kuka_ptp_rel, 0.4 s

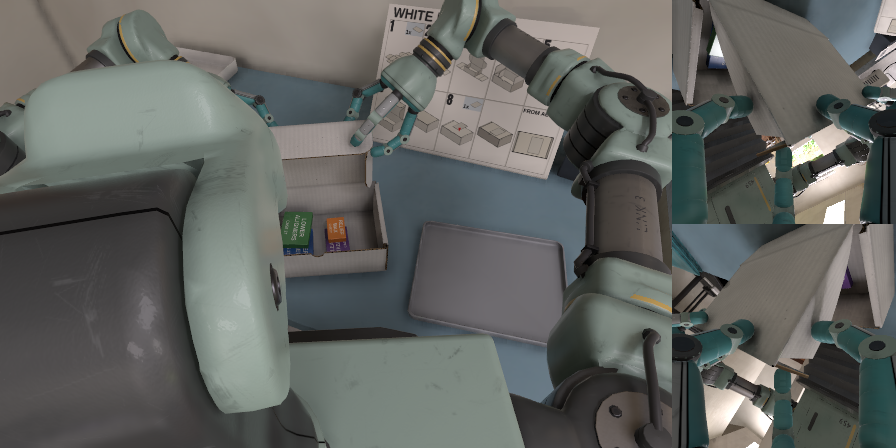R joints 92 30 -83 63 -78 105 -32, 558 -81 1070, -29 69 -66, -85 -50 -16, 57, tips 0 -39 146, 31 18 146, -30 16 146. L joints 91 32 -81 65 -80 106 -32, 555 93 1070, -28 -69 -67, 85 -50 16, 63, tips 0 41 146, 34 -20 146, -33 -19 146. Torso joints 356. Base. Camera -13 -47 1511, 65 3 -76, -3 -100 -6

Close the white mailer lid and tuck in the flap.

R: PTP_REL {A1 -3.48, A2 10.04, A3 4.15, A4 24.72, A5 -5.26, A6 -18.49, A7 11.91}
R: GRIP(41.1)
L: PTP_REL {A1 -4.13, A2 10.34, A3 4.20, A4 25.28, A5 -5.02, A6 -19.53, A7 13.17}
L: GRIP(52.7)
L: SET_thumb({thumb_x 0.0, thumb_y -6.1, thumb_z 0.1})
L: SET_index({index_x -5.5, index_y 2.4, index_z 0.0})
L: SET_middle({middle_x 3.8, middle_y 2.3, middle_z -1.8})
